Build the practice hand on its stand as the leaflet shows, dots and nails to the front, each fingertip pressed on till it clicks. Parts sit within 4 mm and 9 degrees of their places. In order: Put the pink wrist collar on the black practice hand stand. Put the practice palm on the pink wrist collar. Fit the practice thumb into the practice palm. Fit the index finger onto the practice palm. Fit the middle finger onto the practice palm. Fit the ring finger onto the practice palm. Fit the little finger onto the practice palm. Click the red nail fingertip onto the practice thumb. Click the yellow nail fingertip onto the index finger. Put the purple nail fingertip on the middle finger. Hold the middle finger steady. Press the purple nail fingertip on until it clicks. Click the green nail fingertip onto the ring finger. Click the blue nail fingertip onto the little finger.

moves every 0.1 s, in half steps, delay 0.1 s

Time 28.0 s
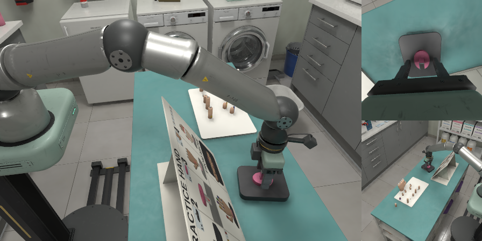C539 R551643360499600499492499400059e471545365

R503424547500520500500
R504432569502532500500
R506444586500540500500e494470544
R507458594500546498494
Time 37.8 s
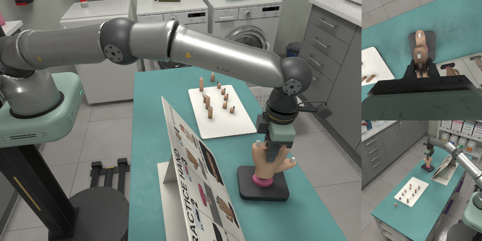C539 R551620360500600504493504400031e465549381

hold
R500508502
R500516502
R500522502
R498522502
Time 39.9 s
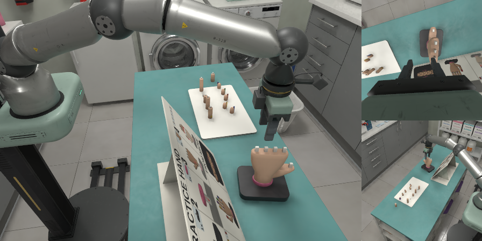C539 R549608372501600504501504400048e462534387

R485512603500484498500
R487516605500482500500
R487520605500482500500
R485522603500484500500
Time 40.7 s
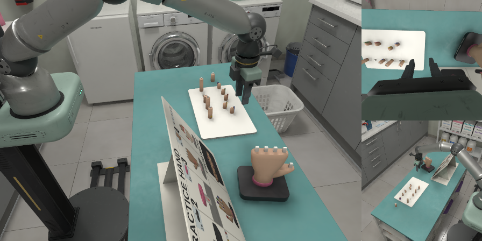C539 R543615419501600503527503404038e460522406

R485524603500484500500
R485524605500482500500
R485522603500482498500
R486522601500484498500
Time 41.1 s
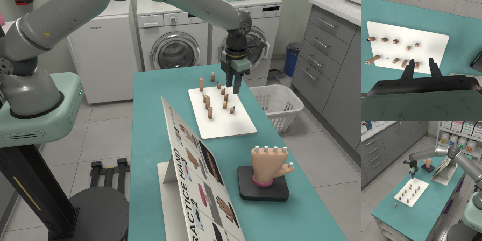C539 R539620442501600503540502408038e461523417

R484524601498484500500
R485524603498484500500
R485524603500484500500
R486522599500482498500
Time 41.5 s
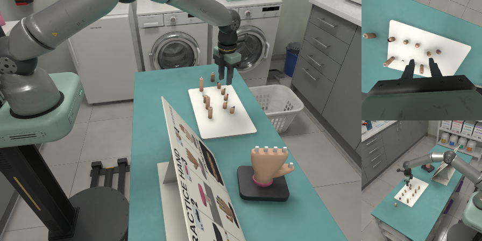C539 R536626465501600502551501414038e461528429

R488522601500482498500
R487522605500484500500
R485524605500484500500
R486526601500482498500
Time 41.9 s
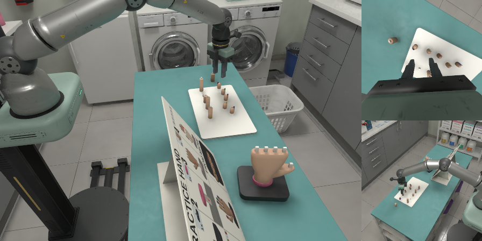C539 R533631488501600502562501422038e461538443

R487524591498484498500
R489524579498488498500
R492522557500492500500
R495518534500494500500
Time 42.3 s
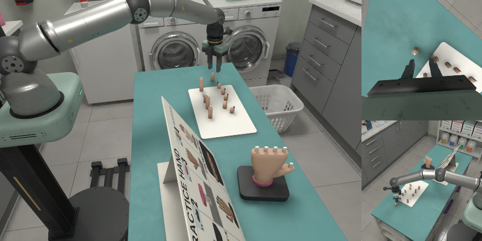C539 R530636508502600502571499429038e459552456

R498512516
R499508506
hold
hold
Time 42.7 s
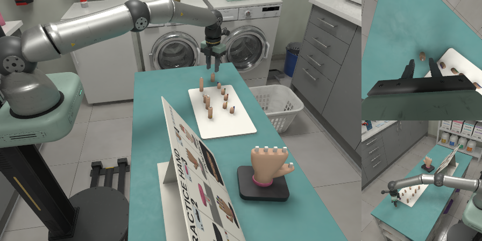C539 R529639513502600501573499431038e458558460

hold
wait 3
R500500498
hold
hold
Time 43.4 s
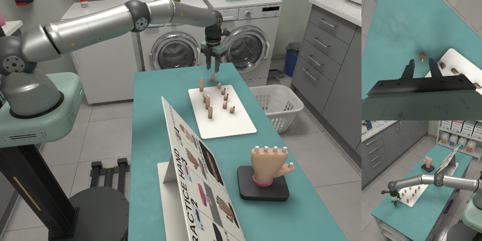C539 R529639513502600502573499431038e458558460

hold
R500510500500504500500
R502520498502506500500
R502532498502506500500
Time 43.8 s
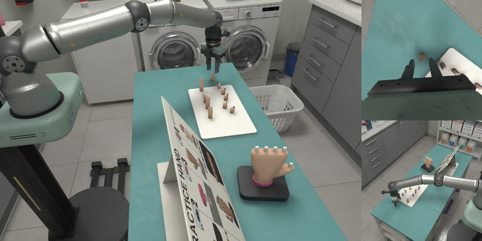C539 R529641513502600502571500430038e458559460

R501538496500504500500
R500536500
R502526500
R500516500
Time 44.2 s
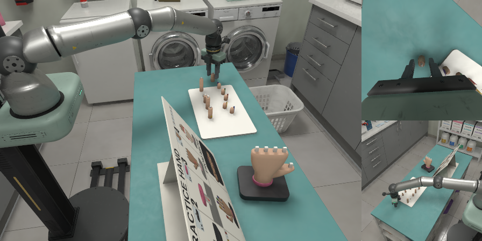C539 R530648512502600502570500428038e458564460

R500506500
R500502500
hold
R500500500500500500462
hold
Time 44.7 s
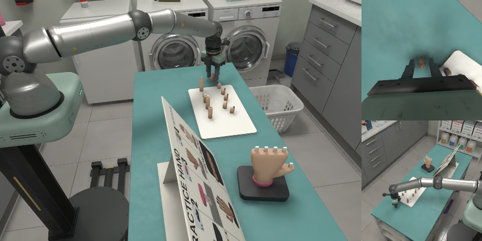C539 R530650512502600502570500428038e458566460

hold
hold
R500498500
R500490500
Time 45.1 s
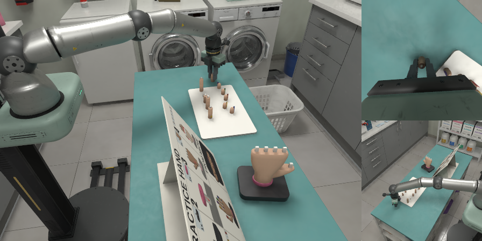C539 R530650512502600502570500428019e458566460

R500476498500502500500
R503456492
R504440484500504500500
R509426467500508500500
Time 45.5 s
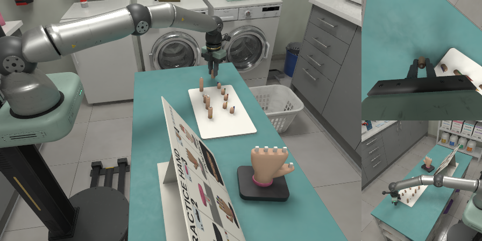C539 R530643511502600502569500427019e459561459

R516420446500512502500
R523426426500518502500e512432447
R526436417500522502500e510438441
R527446409500522500500e506448442
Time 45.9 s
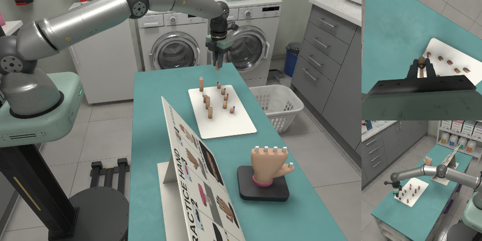C539 R534626498502600502560500420019e460545451

R528454405500522500500e504456446
R530458401500524500500e505464448
R532462400500524500500e505470448
R530470399500524502500e507480450
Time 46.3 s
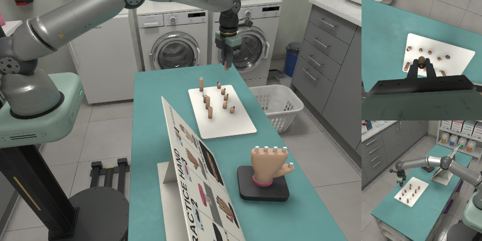C539 R541616477503600502545500410019e461534438

R531472397498526502500e507484450
R531476397498526500500e507490452
R533476398500524500500e504498454
R533478398500526500500e508506457
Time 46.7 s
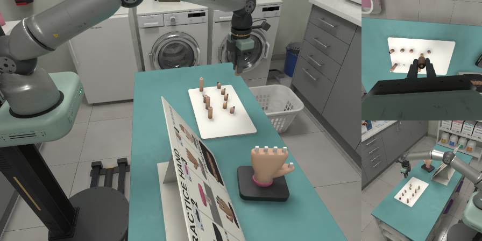C539 R548610454502600501526500404019e463530427

R533482398500526500500e510512457
R533484396500524500500e512520457
R531484397500524500500e512528459
R527484407500524500500
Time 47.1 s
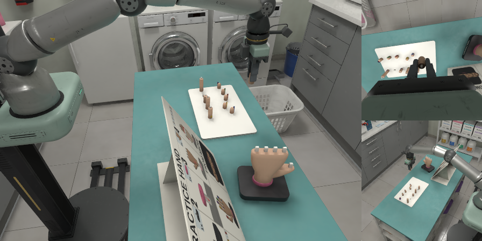C539 R555606431502600501507500400019e465533417

R523486422500520500500
R515490450498512500500
R508496475498506500500
R503498490
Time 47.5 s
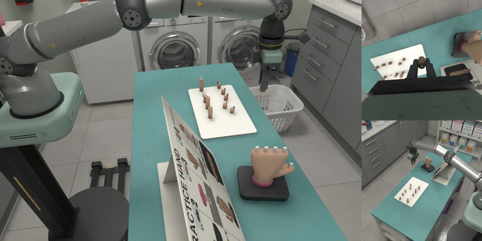C539 R559603416503600500494500400019e468540411

hold
hold
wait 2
B500499500
B500492500
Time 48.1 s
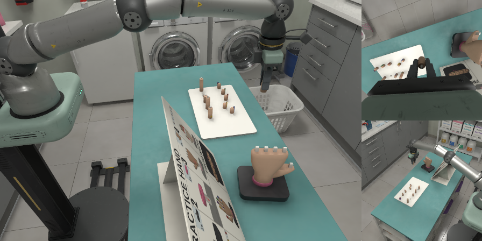C539 R559603415503600500494500400019e468541411

B501481500
B501468500
R500502498502502500500 B500456500
B500447500
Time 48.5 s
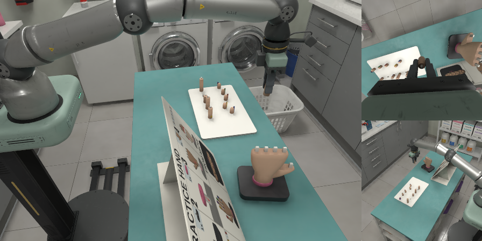C539 R561603408503600499494500400019e469541403

B500442500
B501440500
B501442500
R502500500 B500446499
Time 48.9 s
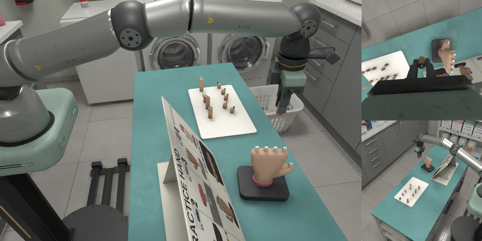C539 R564603383503600500493501400019e473541378

B500453499
B500463500
B501475500
B501489500
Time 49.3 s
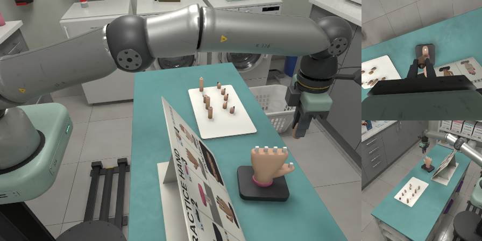C539 R567603361503600501493501400019e475541356

hold
hold
hold
hold
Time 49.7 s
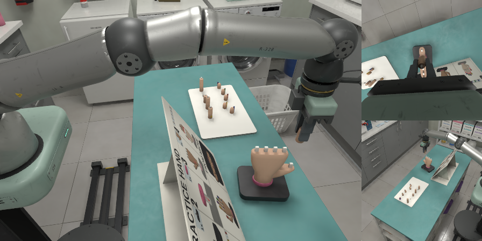C539 R567603359503600500493500400019e476541354

hold
hold
R500512500
R500528500
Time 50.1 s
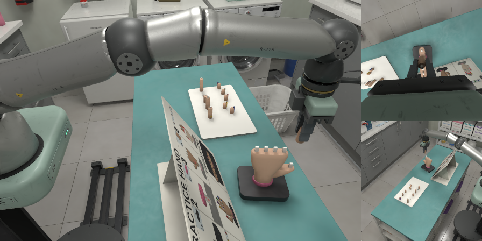C539 R568603359503600500493501400019e476541354

R500552498
R502566498
R502560500
R500546502
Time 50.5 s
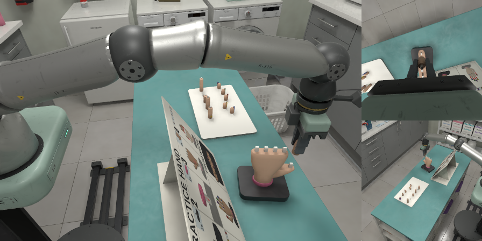C539 R568615358502600500493501400019e477544353

R500528500
R500514500498498500500
R500506500
R500500500500500500500
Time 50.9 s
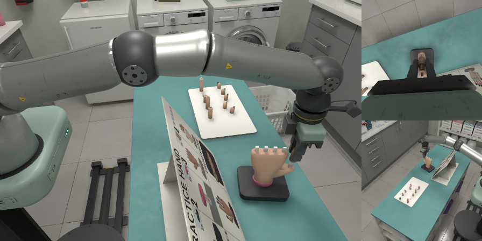C539 R568620358503600500494500400019e477546353

R500500500
hold
hold
hold
hold
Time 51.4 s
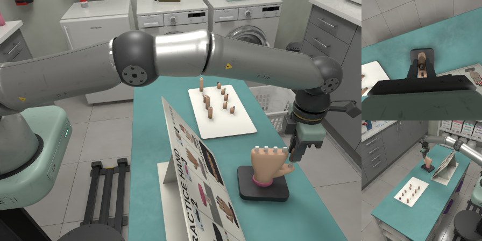C539 R568621358503600500494500400019e477546354

hold
hold
R500500502
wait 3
R500506500
R500512500
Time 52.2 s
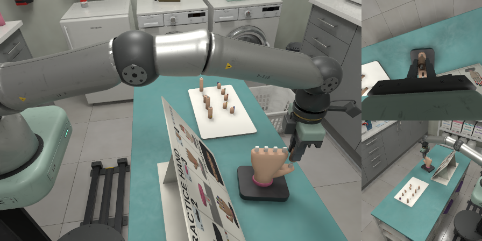C539 R568621359503600500494500400019e477546354

R500514500
R500512500
R500508500
R500506502
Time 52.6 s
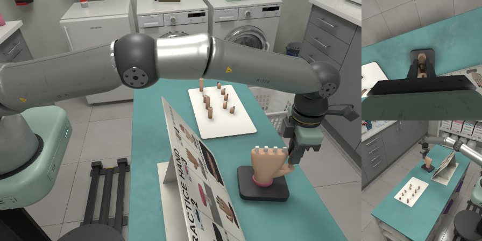C539 R568624359503600500494500400019e478548354

R500506502
R500508500
R500510500
R500512500
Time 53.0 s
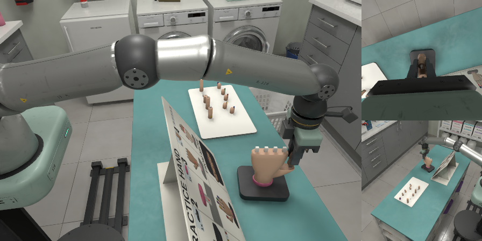C539 R568625359503600500494500400019e478548354

R500512500
R500514500
R500512500
R500506500
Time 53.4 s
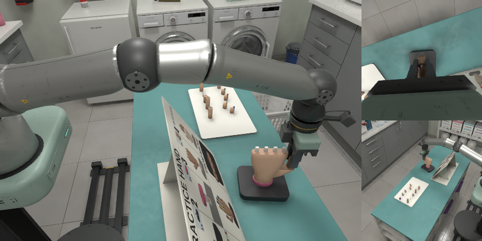C539 R568628359503600500494500400019e478550354

hold
hold
R500504500500500500519
hold
hold
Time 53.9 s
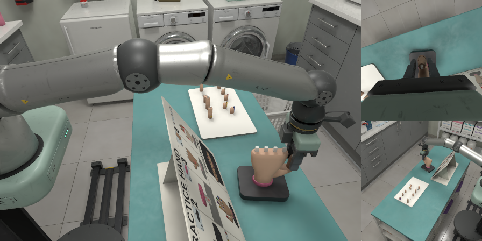C539 R568629359503600500494500400038e478550354

hold
R500490500
R500476500
R500454502
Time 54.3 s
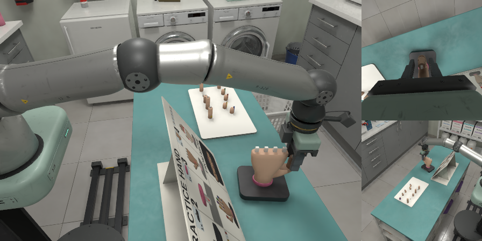C539 R568627359503600500494500400038e478550354

R497430504500502500500
R492420515502510500500
R482426530502520500500
R471442550500534500500
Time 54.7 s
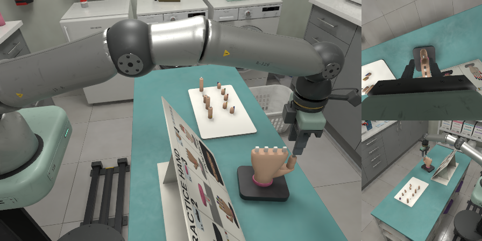C539 R566612361503600501488501401038e476542354

R460456571500548500500
R449474588502556502500
R444488593502562502500
R444500595502564500500
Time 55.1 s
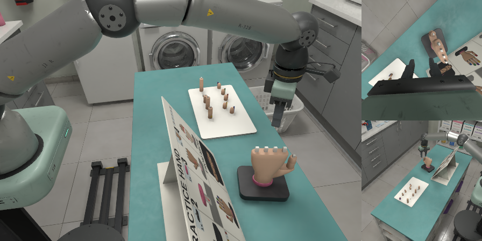C539 R557604378503600500452501412038e470526362

R444508595502564500500
R444516593502564502500
R447522591502564502500
R447524591502564500500
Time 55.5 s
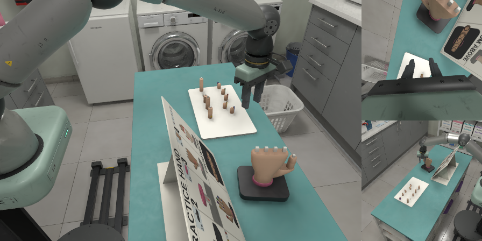C539 R544606399502600500416502446038e463517375

R445526591500562502500
R445528591500562502500e476498555
R447534589502562500500
R447540585502560500500
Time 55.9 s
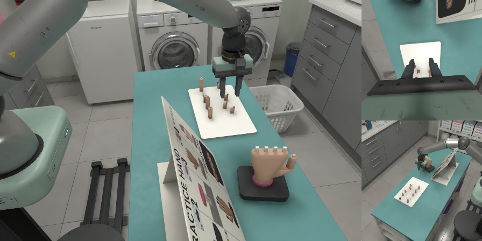C539 R532613420501600500400501492038e457515388

R452550584500556500500
R460562569500548500500
R469570550500536502500
R481566532500522500500
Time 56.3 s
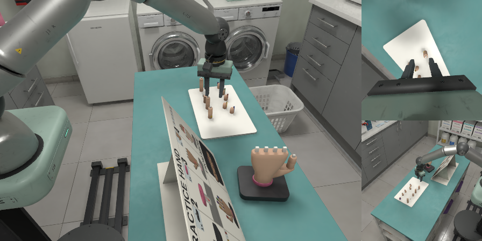C539 R522625436501600499405501531038e452519401

R494552517500510500500
R497534506502504500500
R500520502
R500508500
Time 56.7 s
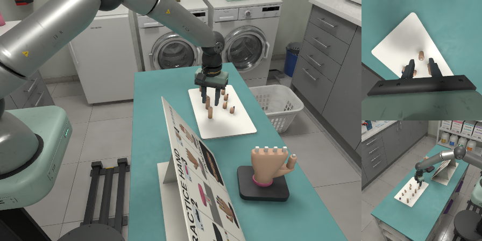C539 R521635440500600500408500539038e453526406

hold
hold
hold
R500508500500504500500
R500516500500506500500
